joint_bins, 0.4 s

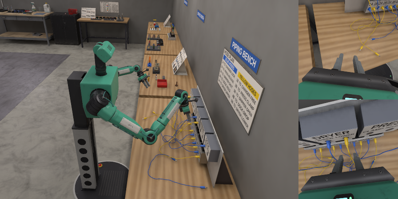R joints 52 3 -33 88 19 -112 37, 699 -55 267, 37 -1 -93, -1 -100 0, 33. L joints -45 50 55 121 86 -71 -30, 382 554 217, 56 -27 -79, -44 -90 0, 33. Torso joints 732. Base. Camera 387 -1402 1184, 1 87 -50, 100 1 3

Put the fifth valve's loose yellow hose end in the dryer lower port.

108 141 133 155 115 118 151 0 128 128 128 128 128 128 128 76 128 128 128 128
